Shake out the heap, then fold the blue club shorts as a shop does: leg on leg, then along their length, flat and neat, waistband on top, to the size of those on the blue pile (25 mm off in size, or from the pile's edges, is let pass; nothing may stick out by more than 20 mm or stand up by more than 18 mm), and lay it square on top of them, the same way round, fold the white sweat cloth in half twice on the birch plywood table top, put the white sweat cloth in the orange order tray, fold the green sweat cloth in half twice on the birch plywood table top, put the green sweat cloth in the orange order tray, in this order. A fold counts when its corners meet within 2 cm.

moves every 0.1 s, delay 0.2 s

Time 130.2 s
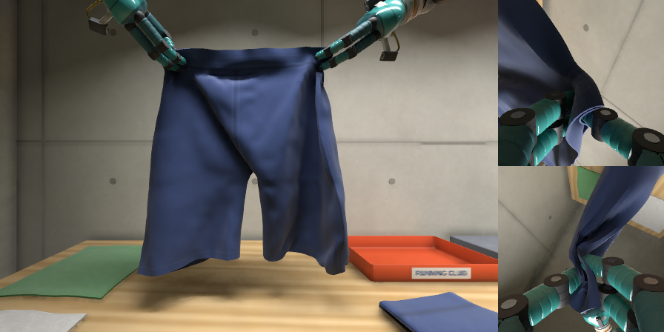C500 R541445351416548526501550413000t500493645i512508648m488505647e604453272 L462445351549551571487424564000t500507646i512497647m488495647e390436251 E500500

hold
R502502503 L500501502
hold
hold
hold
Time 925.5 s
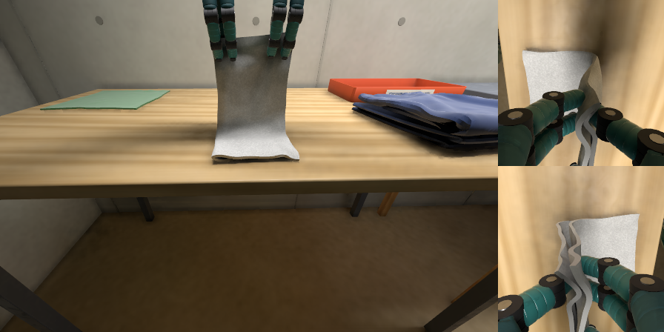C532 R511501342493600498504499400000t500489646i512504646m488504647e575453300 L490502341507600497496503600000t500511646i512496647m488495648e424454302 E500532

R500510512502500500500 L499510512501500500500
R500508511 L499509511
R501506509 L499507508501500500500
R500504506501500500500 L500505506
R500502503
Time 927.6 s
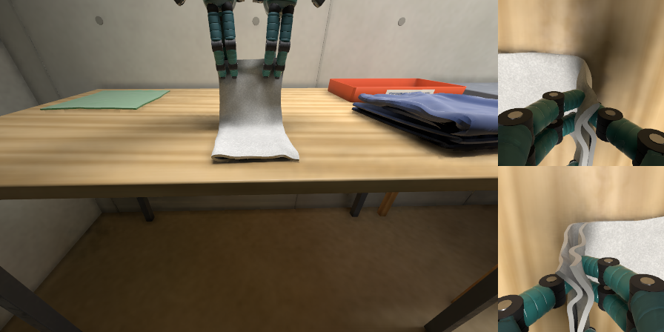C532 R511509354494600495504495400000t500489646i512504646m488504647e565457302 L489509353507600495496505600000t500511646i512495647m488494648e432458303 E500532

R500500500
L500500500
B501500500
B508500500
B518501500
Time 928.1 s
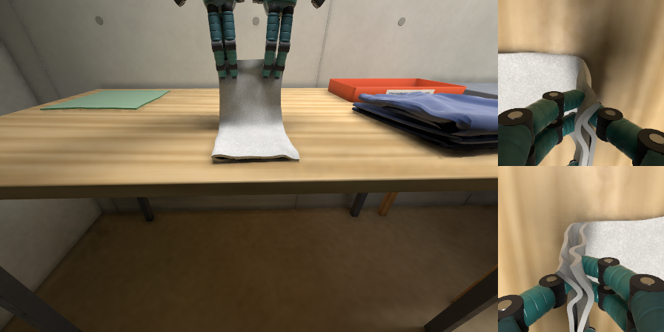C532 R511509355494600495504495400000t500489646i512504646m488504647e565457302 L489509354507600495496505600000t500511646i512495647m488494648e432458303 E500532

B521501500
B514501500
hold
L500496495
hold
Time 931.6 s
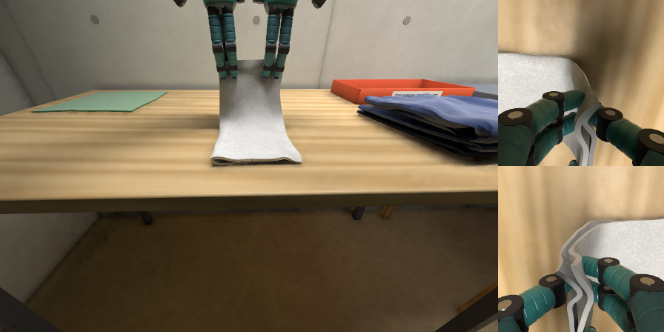C532 R511506356493600504505504400000t500489646i512504646m488504647e571453304 L489506355507600503494498600000t500511646i512496647m488495648e430454304 E500532

R501505482507501501500 L500505481507500500500
R500507481507501501500i500477487 L500506481507499500500
R501508481507500501500 L501507482507499500500e485499496
R501508482507500500500 L501508482507500501500
R502508483507501500500 L501509482507500501500
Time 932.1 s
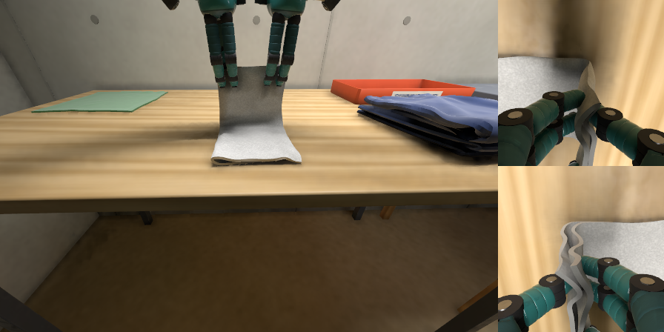C532 R512509345492598519504519402000t500489646i512504646m488504647e582454302 L490509344506598518493482598000t500511646i512496647m488495647e419455301 E500532

R501510483507501501500 L500510482507499500500
R501510484507500501500 L500510483507499500500
R501511484507500500500 L501511484507500501500
R502511485506501500500 L501512485507500501500
R501512486506501500500 L500513486506499500500
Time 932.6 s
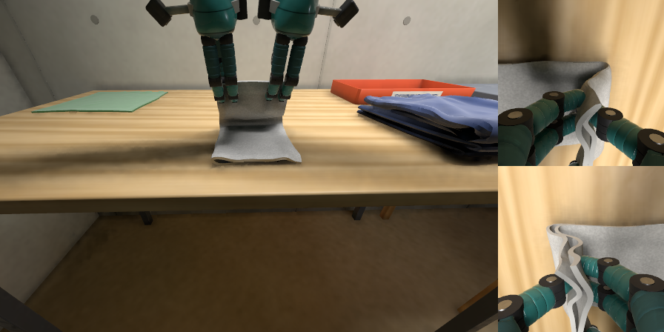C532 R512515337491594532503532405000t500489646i512504646m488504647e589456299 L490515335505595532493469595000t500511646i512496647m488495647e415457300 E500532

R501512488506500500500 L500512488505499500500
R501512490505500500500 L500510490505500500500
R501509493503501500500 L500509493504500500500
R500506495502501500500 L500507495
R500503497 L500503498501500501500
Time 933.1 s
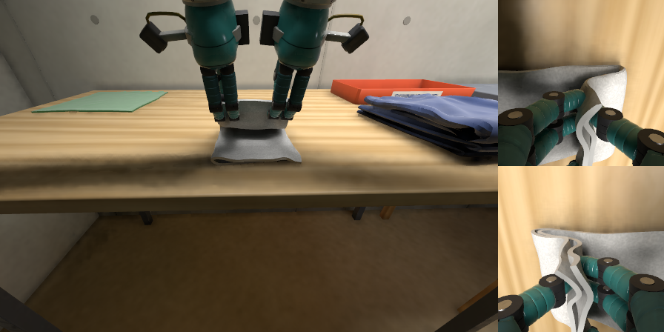C532 R512520332491591540502540408000t500489646i512504646m488504647e591460299 L491520330505592540492461592000t500511647i512496647m488495647e414460299 E500532

hold
R501500500
hold
hold
R501501500500499500500 L500501498500499500500
R501501498 L500501497
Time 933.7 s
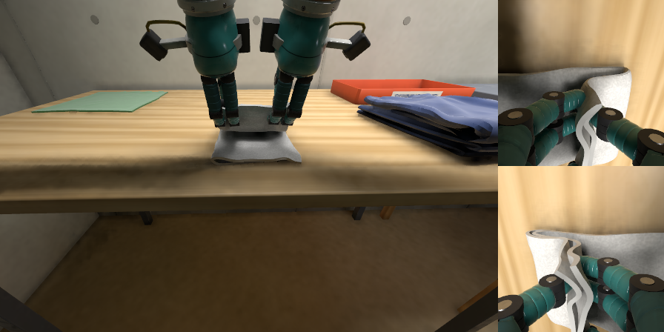C532 R512521331492591541502541409000t500489646i512504646m488504646e591461299 L491521329504591540493460591000t500511647i512496647m488495647e414461300 E500532

R502502496501499500500 L500502496500499500500
R502503496501499500500 L501503495500498500500
R502503496500498500500 L501503494500498500500
R502503495500498500500 L501503494500498500500
R501503495500498500500 L501503494500498499500
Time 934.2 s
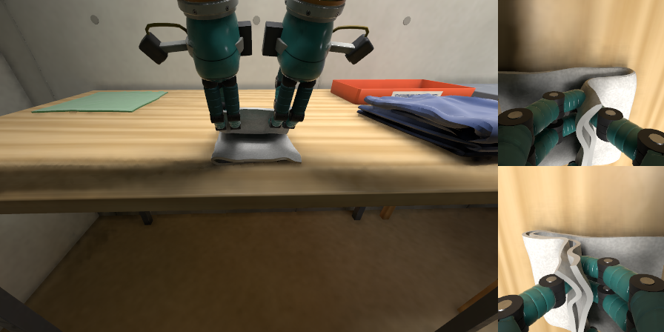C532 R513522329490591541504541409000t500489646i512504646m488504646e593461298 L491522327503591540490460591000t500511647i512496647m488495647e415462300 E500532

R501503496 L500503494500498500500
R501502497500499500500 L500502495
R502501497500499500500 L500502496500499500500
hold
hold
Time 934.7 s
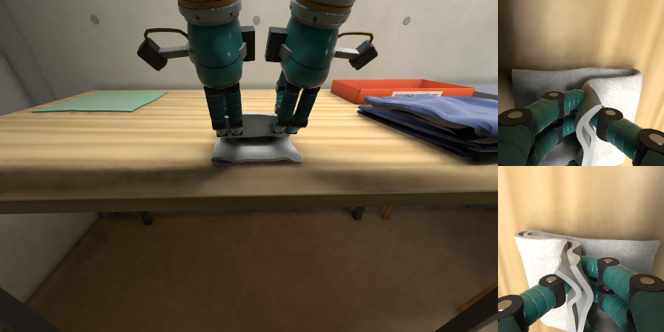C532 R514523327489591541507541409000t500489646i512504646m488504646e594462297 L492523324502591541488460591000t500511647i512496647m488495647e416463300 E500532

hold
R501500500 L500500499
R501500499 L500500498500499500500
R501500497500499500500 L500500497
R501500496 L500500496499499500500
R501499496500499500500 L500501495
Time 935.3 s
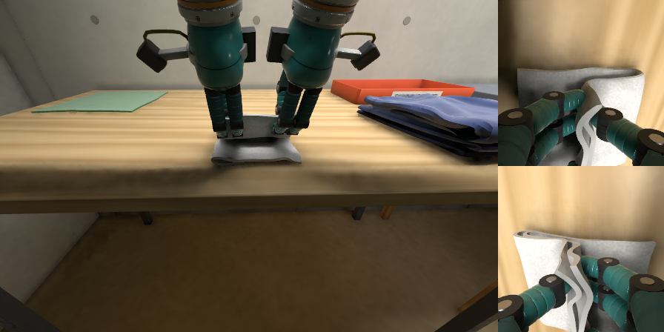C532 R514523326489591540508541409000t500489646i512504646m488504646e594462297 L492523323502591541486460591000t500511646i512496647m488495647e416463300 E500532

R501499496 L500501495500499501500
R500500497e500496500 L500500496500498501500
R500500498 L500500498
L500500499
R501500499500499500500
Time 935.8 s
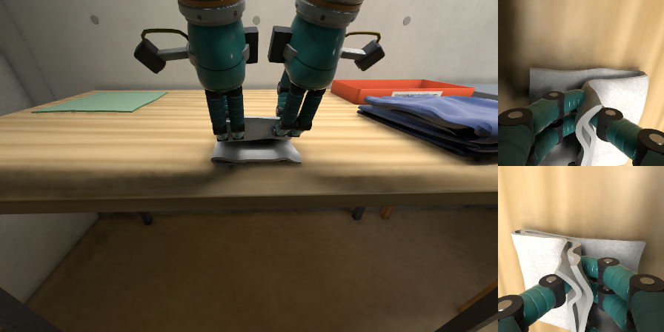C532 R515527323489591540508541409000t500489646i512504646m488504646e596465295 L494527320501592540485461591000t500511646i512496647m488495647e419467299 E500532

R501500500
hold
Lt500483490i500503497m500508495
L499500500t500516499i500498499m500499498
hold
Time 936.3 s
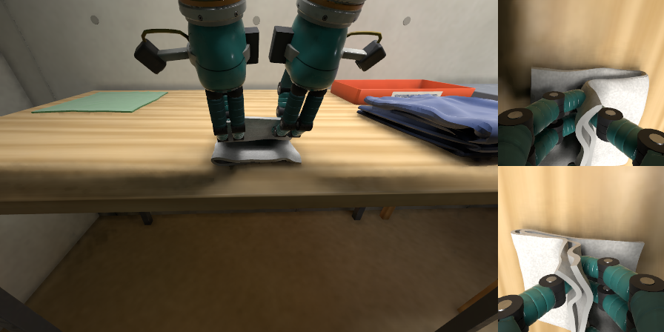C532 R515527322488591540509541409000t500489646i512504646m488504646e596465295 L494527320501592540485461591000t500512646i512494646m488494647e419467299 E500532

Lt500518500
Lt500518500
hold
hold
hold
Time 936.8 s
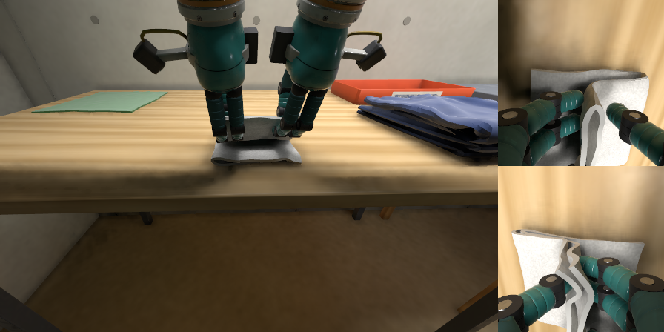C532 R516527323488591540509541409000t500489646i512504646m488504646e597465294 L493527320501592540485461591026t500537646i512494646m488494645e419467299 E500532

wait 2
Rt500498498i500500498m500501498
Rt500483500
Rt500483500i500500498
Rt500480501
Rt500484500
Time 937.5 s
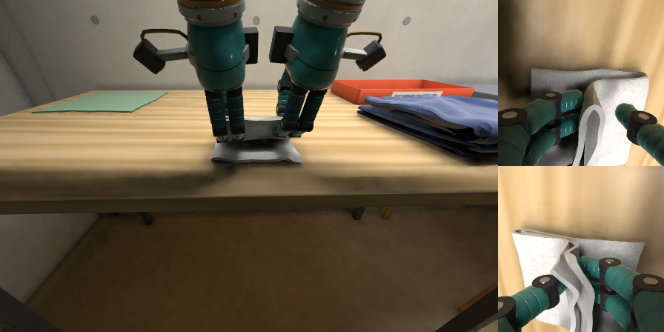C532 R515527322488591540509541409013t500474646i512504644m488504645e596465294 L493527320501592540485461591028t500539645i512494646m488494645e419467299 E500532

hold
hold
hold
hold
R500499500498500499500t500510500i500518503m500518502 L500499500498501499500t500490500i500483501m500483501
R499498500496500499500t500502500i500531503m500530502 L500497500495501499500t500498500i500471501m500474501
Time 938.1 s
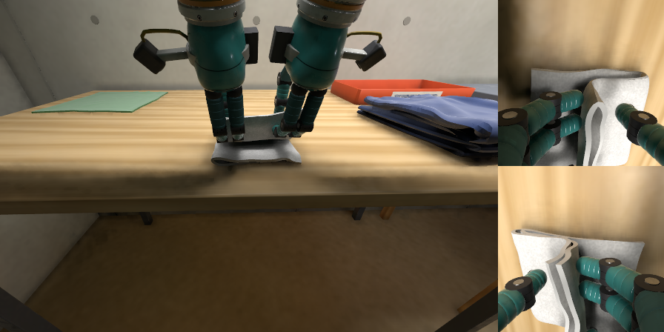C532 R515527322488591540509541409026t500461646i512504644m488505645e596465294 L493527320501592540485461591028t500539645i512494646m488494645e419467299 E500532

R499497500493500499500t500497500m500528502 L500495500493501499500t500503500i500473501m500473501
R500497500491500499500i500521500m500521500 L500494499492501499500i500480500m500479500
R501496499490501499500 L500495499490502499500
R500496498489501499500 L500496498489502499500m500494500
R500497496488500498500m500502500 L500497496489502498500
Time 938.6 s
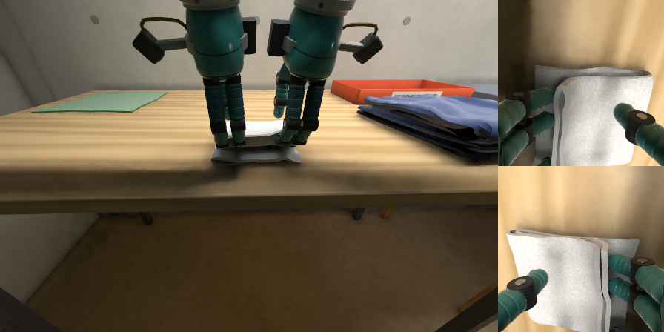C532 R515526322490595530509531405058t500461646i512536647m488536647e595463295 L494525319503596529487471595057t500539646i512464647m488465647e417466299 E500532

R500498493488499498500 L500498494489501498500
R500499490489499499500 L500498491488501499500
R501500489489499499500 L501499489488501499500
R501501488489499499500 L502501488489501499500
R501503488489499499500 L501503487490501499500e500502500
